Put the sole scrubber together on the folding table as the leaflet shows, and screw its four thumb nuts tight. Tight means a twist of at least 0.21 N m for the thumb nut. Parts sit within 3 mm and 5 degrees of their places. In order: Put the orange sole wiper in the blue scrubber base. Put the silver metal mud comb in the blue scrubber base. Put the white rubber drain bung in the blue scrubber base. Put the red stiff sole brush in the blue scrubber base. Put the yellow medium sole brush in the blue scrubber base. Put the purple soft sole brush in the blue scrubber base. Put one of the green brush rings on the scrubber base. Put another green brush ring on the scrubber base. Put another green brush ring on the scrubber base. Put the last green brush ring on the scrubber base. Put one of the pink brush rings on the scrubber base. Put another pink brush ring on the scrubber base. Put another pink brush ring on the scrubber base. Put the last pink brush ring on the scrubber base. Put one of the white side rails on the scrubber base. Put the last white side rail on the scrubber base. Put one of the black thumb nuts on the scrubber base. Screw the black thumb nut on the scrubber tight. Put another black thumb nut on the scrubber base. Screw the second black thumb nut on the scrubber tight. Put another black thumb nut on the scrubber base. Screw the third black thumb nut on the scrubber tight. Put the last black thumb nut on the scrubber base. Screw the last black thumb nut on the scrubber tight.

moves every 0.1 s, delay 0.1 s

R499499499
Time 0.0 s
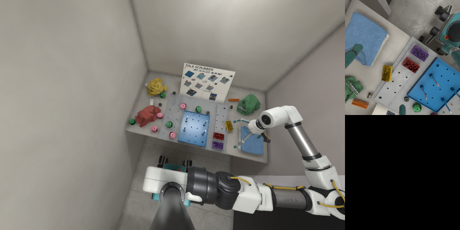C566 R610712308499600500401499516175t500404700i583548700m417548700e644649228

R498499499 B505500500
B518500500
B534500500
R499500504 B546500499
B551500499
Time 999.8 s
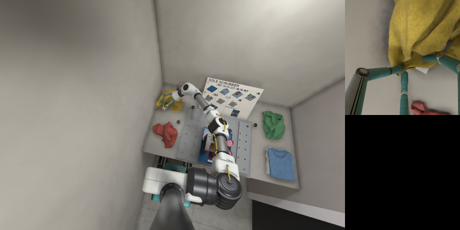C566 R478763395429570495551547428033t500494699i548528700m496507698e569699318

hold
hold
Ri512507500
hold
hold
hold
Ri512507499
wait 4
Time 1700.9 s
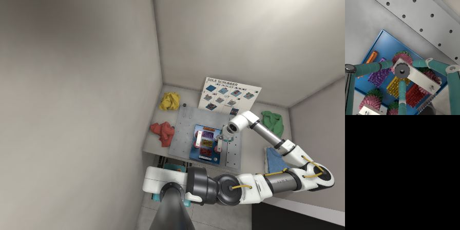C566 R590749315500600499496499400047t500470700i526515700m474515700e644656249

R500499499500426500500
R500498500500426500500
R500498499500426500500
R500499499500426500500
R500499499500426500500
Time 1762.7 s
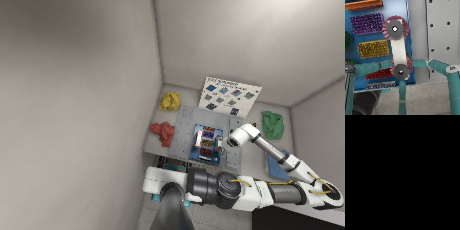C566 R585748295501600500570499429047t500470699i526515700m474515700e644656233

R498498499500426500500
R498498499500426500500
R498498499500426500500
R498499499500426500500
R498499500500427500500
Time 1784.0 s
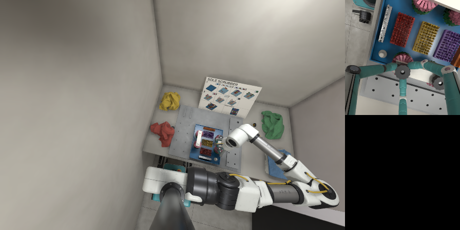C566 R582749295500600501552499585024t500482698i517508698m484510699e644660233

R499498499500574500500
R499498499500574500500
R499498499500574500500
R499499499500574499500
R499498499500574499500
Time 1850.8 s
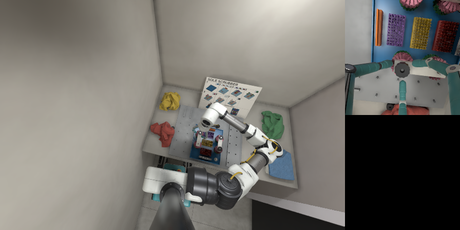C566 R552748323500600499458499409047t500470700i526515699m474515700e627685281

R499499498500426500500
R499499498500427500500
R499499498500427500500
R499499498500427500500
R500499499500426500500
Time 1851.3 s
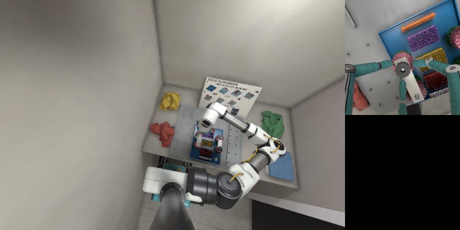C566 R552748324501600499547499412047t500470700i526515699m474515700e628682282

R500499500500426500500
R500499500500426500500e505486499
R500498500500427500500
R499498499500427500500
R499499499500427500500
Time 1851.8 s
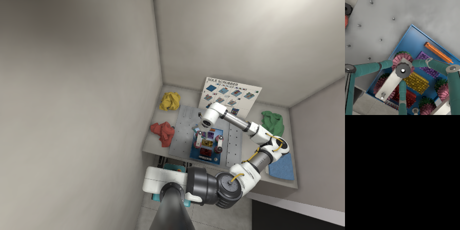C566 R551748325501600500600499504047t500470700i526515699m474515700e629677283

R499499499500426500500
R499499500500426500500
R499499500500426500500
R499499500500426500500
R499499500500427500500
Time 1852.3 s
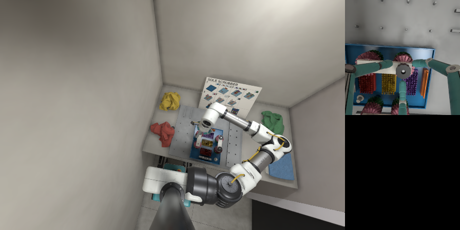C566 R550748324500600501548499588047t500470700i526515699m474515700e630674284

R498499499500427500500
R498499499500427500500
R498498499500426500500e502489501
R498499499500438499500
R498499499500460499500
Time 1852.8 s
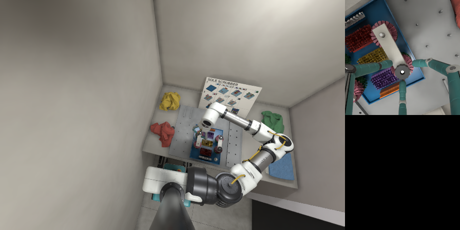C566 R550748323499600501452499588047t500470700i526515699m474515700e630670285

R498499499
hold
hold
hold
Rt500504500i498499500m502498500
Rt500509500i493496500m507495500
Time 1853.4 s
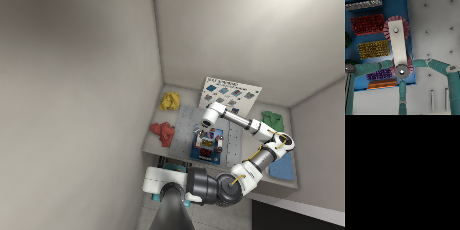C566 R550748323500600500438499579047t500470700i526515699m474515700e630670285

Rt500513500i490494500m510494500
Rt500512500i490494500m511494500
Rt500506500i496498500m501500500
Rt500503499m502498499
Rt500510496i490494496m512492495
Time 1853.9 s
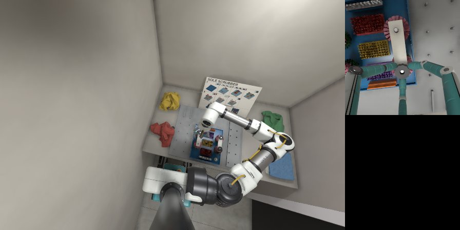C566 R550748323500600500438500579027t500481700i516509700m481511700e630670285

Rt500518493i480488492m522486491
Rt500524491i474485488m529483488
Rm527483489
R498499499500504500500t500516495i483489493m519487493
R498499500500523500500
R499499500500545500500
R499499500500562500500t500518494i480488492m521485492
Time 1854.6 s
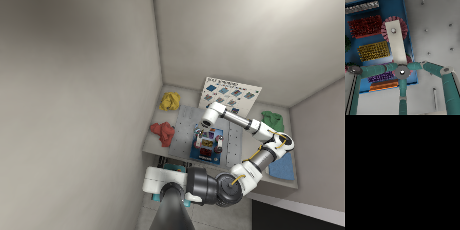C566 R550748323500600500455500589025t500482699i515509699m483511699e630671285

R499499499500570500500t500516495i483489493m518486493
R499499499500573500500
R499499499500574500500
R499499498501574500500
R499499498501574500500t500517494i481488492m519484492e502505494
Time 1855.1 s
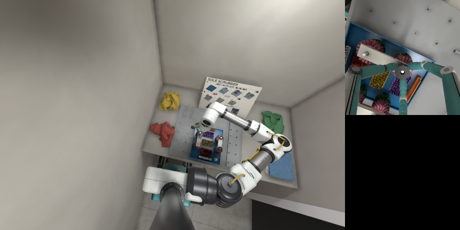C566 R550748324500600501550500586025t500482699i516509699m483512699e630674284

R500499498500574500500t500519494i478487491m521483491
R500499498500574500500t500521493i475485490m523481490
R500499497500574500500i474484489m524480489
R499499497500574500500t500522492
R498499497500573500500
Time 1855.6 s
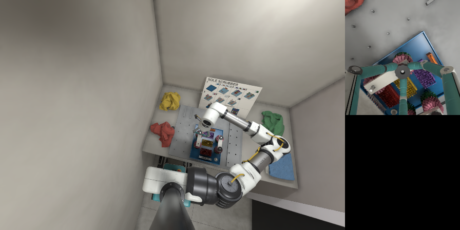C566 R551748325500600501599499512024t500482699i516509699m484512699e630676283

R498499497500573500500
R498499497500574500500
R498499497500574500500i473486488m522480489e500507496
R498499497500574500500
R497499497499573500500
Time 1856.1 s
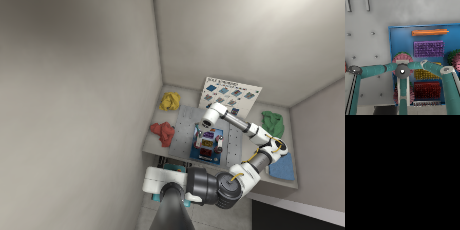C566 R552748324501600500553500415024t500482699i516508699m484511699e629680281

R497499497499574500500
R497499497500574500500
R496499498500574500500
R496499498500573500500
R496499498500573500500
